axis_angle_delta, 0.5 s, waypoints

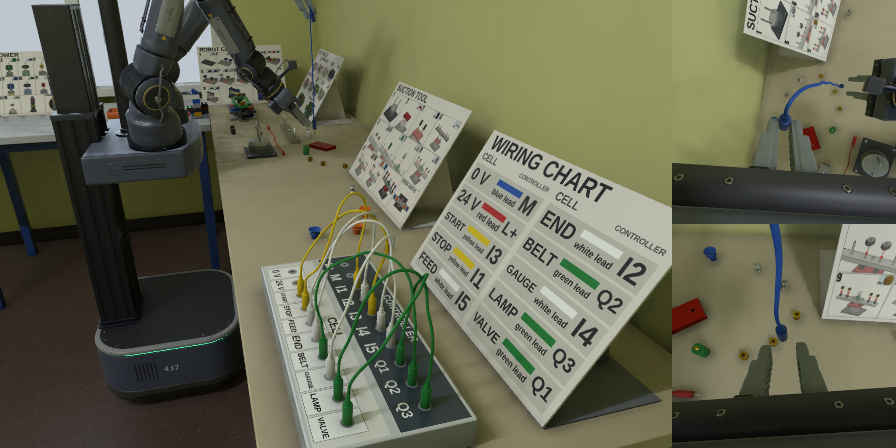R 486 -161 929, 67 5 -74, 14 -99 6, 24. L 522 -95 1227, 47 -17 -87, -88 -12 -45, 11. Base. Camera 218 -1594 1267, 22 88 -42, 97 -25 0

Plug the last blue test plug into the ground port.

right position: 2.0 0.4 -0.6; rotation: 0.04 -0.99 0.14 1.7
left position: 0.0 -0.1 0.0; gripper: 0.0
base: 0.0 0.0 0.0
